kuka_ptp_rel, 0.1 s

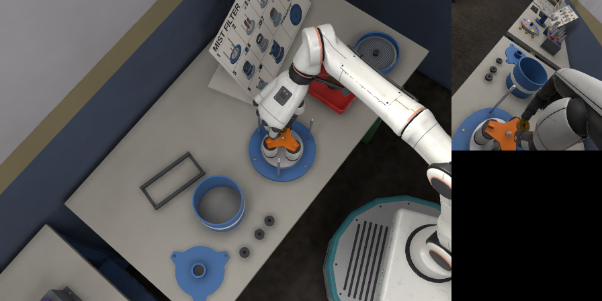R joints 32 17 78 4 105 -129, 576 -171 1047, 0 0 -100, 50 87 0, 7, tips 21 47 176, 22 87 178, 9 63 89, -14 60 80, -31 59 72. Torso joints 390. Camera 474 298 2308, 18 -27 -95, -95 -29 -9

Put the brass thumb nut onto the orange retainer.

PTP_REL {A1 0.02, A2 -0.03, A3 0.22, A4 0.10, A5 -0.20, A6 -0.03}
GRIP(0.0)
